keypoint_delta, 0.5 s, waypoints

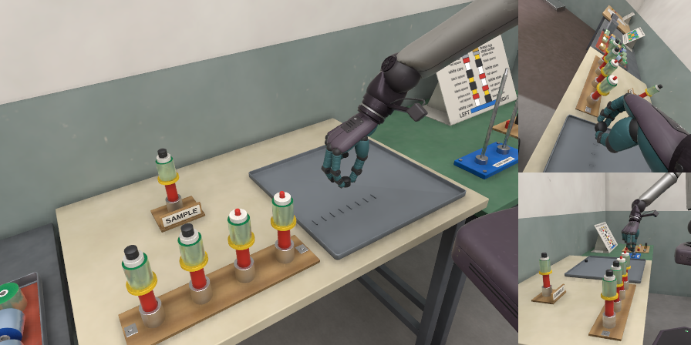R 153 457 679, 1 100 0, -96 1 -28, 14, tips 15 32 124, 24 62 126, 6 61 125, -10 42 56, -22 41 51. Base. Camera 628, -4 53 84, 100 7 0

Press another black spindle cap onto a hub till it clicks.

R314423411488500494512500510t501512497i499494498m499493497r500500500l500500500
